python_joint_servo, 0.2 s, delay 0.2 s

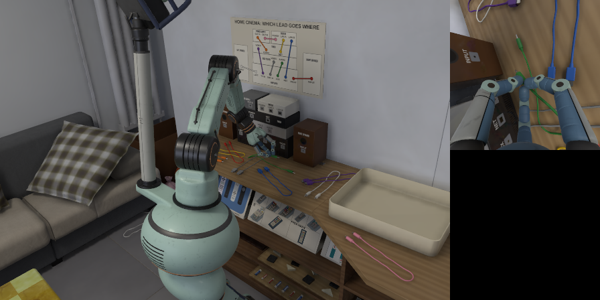R joints -29 48 92 -58 48 -47, 530 145 73, 31 -49 -81, -43 69 -58, 4, tips 0 -12 146, 8 2 139, -8 3 139. Torso joints 277. Base. Camera -716 -866 923, 61 65 -45, 70 -71 -7
arm.servo_j([-0.507, 0.841, 1.604, -1.012, 0.845, -0.828])
arm.gripper.move(0.004)
arm.move_thumb(0.000, -0.012, 0.146)
arm.move_index(0.008, 0.002, 0.139)
arm.move_middle(-0.008, 0.003, 0.139)
torso.move(0.277)
base.move(0.000, 0.000, 0.000)

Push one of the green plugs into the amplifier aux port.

arm.servo_j([-0.618, 0.877, 1.678, -1.379, 0.864, -0.752])
arm.gripper.move(0.000)
arm.move_thumb(0.000, -0.010, 0.145)
arm.move_index(0.001, 0.000, 0.134)
arm.move_middle(0.000, 0.000, 0.134)
